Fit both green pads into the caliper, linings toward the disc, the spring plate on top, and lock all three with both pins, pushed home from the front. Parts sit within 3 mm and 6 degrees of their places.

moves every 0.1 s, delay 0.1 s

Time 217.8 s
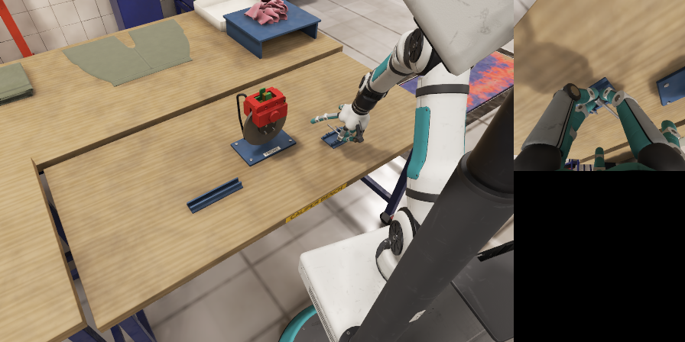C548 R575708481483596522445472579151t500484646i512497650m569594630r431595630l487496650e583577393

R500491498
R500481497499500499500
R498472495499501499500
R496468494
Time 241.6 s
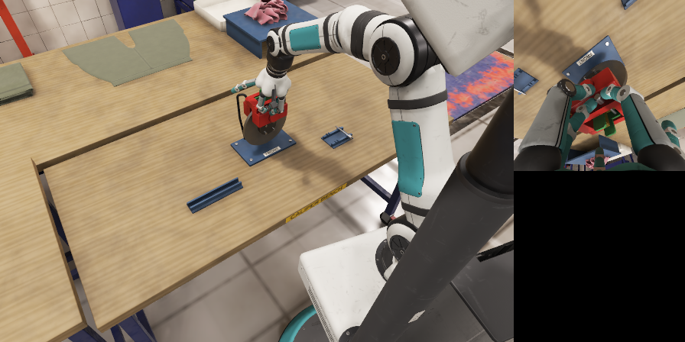C548 R507669473485597521446475580156t500476647i516495647m569594630r431595630l488498649e560570376

R503499497
R503499497
R503499497
R502499497
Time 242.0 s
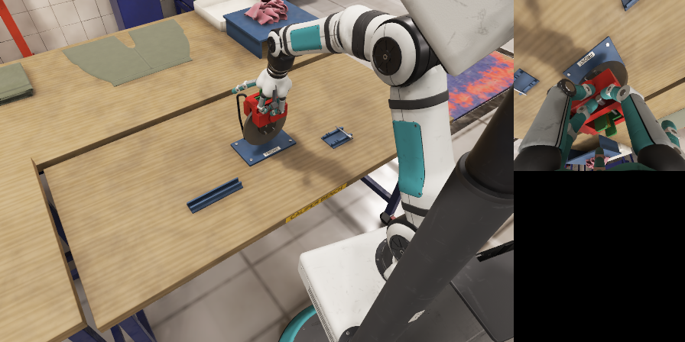C548 R508669472485597521446474580156t500476647i516495647m569594630r431595630l488500648e561569376

hold
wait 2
Rt500494500i506498500l494498501
hold
Ri506498500l494498500
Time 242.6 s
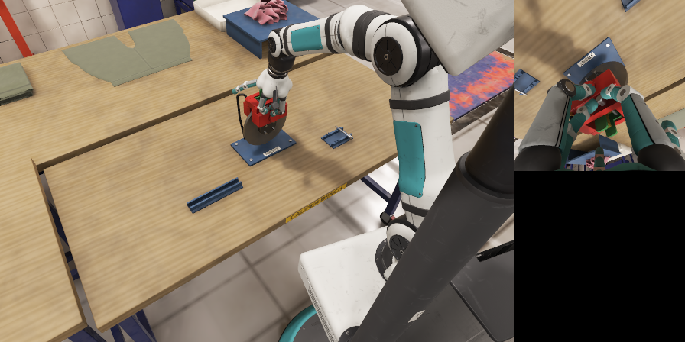C548 R508669472485597521446474580157t500474647i517495647m569594630r431595630l487500648e561569375

Ri506498500l495497500
Ri506498499l495495500
Ri506498499l495495500
Ri506498499l495496500
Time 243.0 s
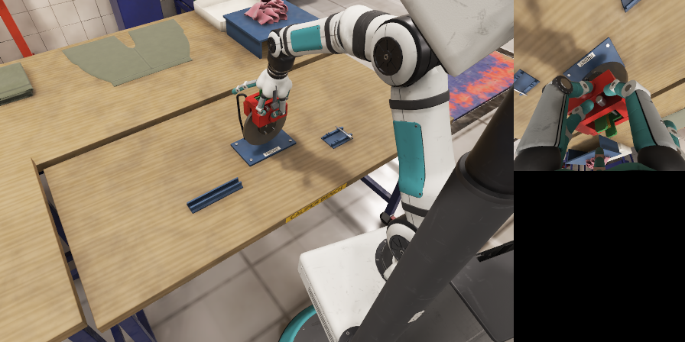C548 R508669472485597521446475580158t500470647i524493647m569594630r431595630l480497649e561569375

Ri507497500l495497500
Ri508497501l494497499
Ri509497501l494497499
Ri509497501l494498499
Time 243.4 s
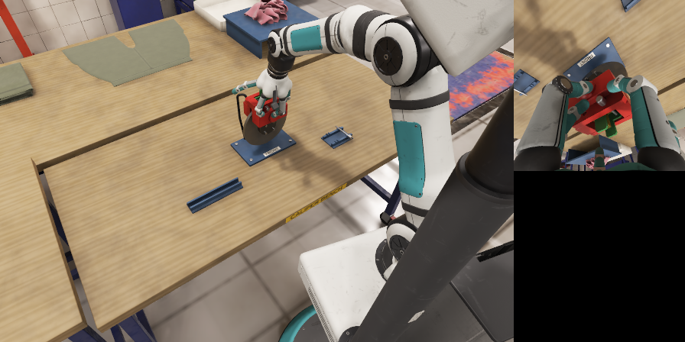C548 R508669472485597521446475580158t500470647i532490646m569594630r431595630l474492648e561569375

Ri508497500l494498499
R503499497l494498499
R507498489l493498499
R512497479l492497500
